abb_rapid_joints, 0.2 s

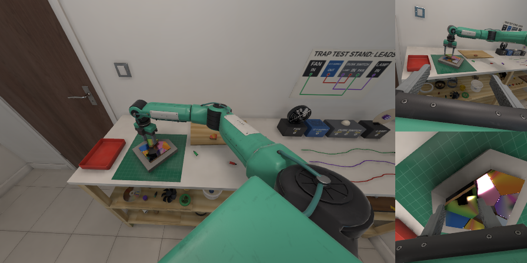R joints 77 25 -80 70 -103 89 105, 716 -159 915, 0 0 -100, -88 -48 0, 58. L joints -12 34 51 125 127 -87 137, 364 393 1133, 43 -90 -7, -90 -43 2, 110. Torso joints 653. Base. Head -37 41. Camera 122 -50 1453, 60 -46 -66, -61 -79 0
T_ROB_R: MoveAbsJ [76.7,25.2,-80.3,70.0,-102.9,89.3,104.9], vmax, fine, tool0;
T_ROB_R: g_MoveTo 58.5;
T_ROB_L: MoveAbsJ [-11.8,34.4,51.1,125.1,127.1,-86.7,136.6], vmax, fine, tool0;
T_ROB_L: g_MoveTo 110.0;
Set_torso [653.4];
Set_base [0.0,0.0,0.0];
Set_head [-37.4,40.9];

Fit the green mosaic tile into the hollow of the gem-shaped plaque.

T_ROB_R: MoveAbsJ [76.6,25.1,-80.3,69.8,-103.0,89.1,104.8], vmax, fine, tool0;
T_ROB_R: g_MoveTo 48.0;
